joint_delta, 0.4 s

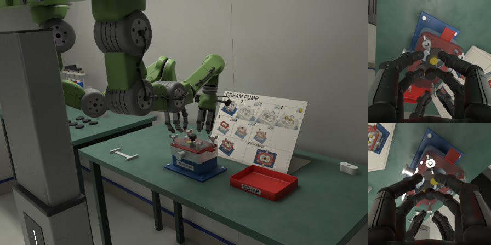R joints -14 0 65 41 137 139 -68, 519 -48 1029, -9 15 -99, -85 -52 0, 19, tips 18 -19 146, 18 15 146, -18 15 146, -18 -15 146. L joints -19 -21 67 68 132 136 -9, 465 47 1028, 9 -10 -99, 93 37 5, 23, tips 19 21 146, 18 -17 146, -18 -17 146, -18 17 146. Torso joints 847. Base. Camera -458 -998 1465, 65 71 -29, 72 -69 -7

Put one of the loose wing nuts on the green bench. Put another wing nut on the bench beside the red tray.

R500500500500500500500503t500500500i500504501m500504500r500496500 L518515470521532503590499t500498500i500498500m500498500r500502500 B500500500
